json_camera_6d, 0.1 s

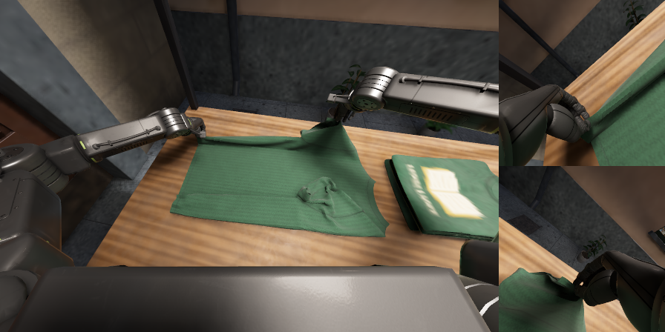R 304 -162 573, 1 52 85, 32 -81 49, 0, tips 13 39 102, 19 47 105, 3 45 104, -10 42 102, -23 43 91. L -191 -121 668, 2 47 88, -13 88 -46, 0, tips 14 -37 102, 18 -50 105, 3 -48 105, -10 -44 102, -23 -46 92. Base. Head 0 56. Camera 1362, 0 -56 -83
{"right": {"position": [0.304, -0.162, 0.573], "rotation": [-0.947, -0.268, 0.177, 0.321, -0.809, 0.492], "gripper": 0.000, "thumb": [0.013, 0.039, 0.102], "index": [0.019, 0.047, 0.105], "middle": [0.003, 0.045, 0.104], "ring": [-0.010, 0.042, 0.102], "little": [-0.023, 0.043, 0.091]}, "left": {"position": [-0.191, -0.121, 0.668], "rotation": [0.992, 0.105, -0.074, -0.127, 0.878, -0.462], "gripper": 0.000, "thumb": [0.014, -0.037, 0.102], "index": [0.018, -0.050, 0.105], "middle": [0.003, -0.048, 0.105], "ring": [-0.010, -0.044, 0.102], "little": [-0.023, -0.046, 0.092]}, "base": [0.000, 0.000, 0.000], "head": [-0.001, 0.978]}

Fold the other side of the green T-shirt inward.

{"right": {"position": [0.299, -0.139, 0.547], "rotation": [-0.979, -0.173, 0.106, 0.203, -0.830, 0.520], "gripper": 0.000, "thumb": [0.015, 0.048, 0.098], "index": [0.017, 0.038, 0.101], "middle": [0.003, 0.043, 0.103], "ring": [-0.010, 0.042, 0.102], "little": [-0.023, 0.043, 0.091]}, "left": {"position": [-0.192, -0.112, 0.657], "rotation": [0.992, 0.102, -0.078, -0.126, 0.890, -0.439], "gripper": 0.000, "thumb": [0.014, -0.046, 0.098], "index": [0.017, -0.041, 0.102], "middle": [0.004, -0.045, 0.103], "ring": [-0.010, -0.044, 0.102], "little": [-0.023, -0.046, 0.092]}, "base": [0.000, 0.000, 0.000], "head": [-0.002, 0.978]}
